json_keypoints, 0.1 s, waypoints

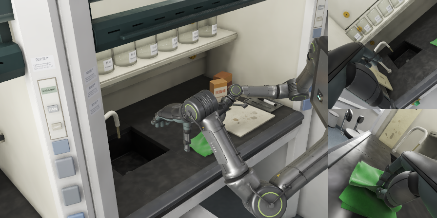R 532 -410 50, 25 24 -94, 69 64 35, 1, tips 18 49 145, 25 66 148, 5 69 148, -15 66 145, -33 68 130. L 686 203 426, 15 -20 -97, -55 80 -25, 114, tips 18 13 147, 25 -124 148, 5 -125 149, -15 -125 145, -33 -123 122. Camera 621 1296 1117, 8 -88 -47, -100 -7 -5
{"right": {"points": [502.1, -437.9, 163.0, 525.0, -416.4, 46.7, 539.7, -402.8, 54.0], "thumb": [18.4, 48.7, 145.4], "index": [24.9, 66.3, 147.8], "middle": [5.3, 69.4, 147.9], "ring": [-15.0, 65.5, 145.1], "little": [-32.6, 67.7, 130.0]}, "left": {"points": [668.4, 226.3, 542.6, 649.2, 256.2, 409.8, 723.5, 149.4, 442.8], "thumb": [17.9, 12.6, 147.0], "index": [25.0, -124.1, 148.4], "middle": [4.7, -124.5, 149.1], "ring": [-14.9, -125.3, 144.7], "little": [-33.4, -123.0, 122.4]}}

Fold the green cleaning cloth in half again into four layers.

{"right": {"points": [503.4, -439.2, 183.9, 529.1, -415.4, 68.7, 543.7, -402.2, 76.6], "thumb": [18.8, 50.8, 144.6], "index": [24.7, 65.7, 147.5], "middle": [5.3, 68.9, 147.9], "ring": [-15.0, 66.4, 145.1], "little": [-32.5, 68.1, 130.1]}, "left": {"points": [668.1, 227.3, 542.7, 649.0, 257.2, 409.9, 723.3, 150.4, 442.9], "index": [25.1, -124.1, 148.4]}}
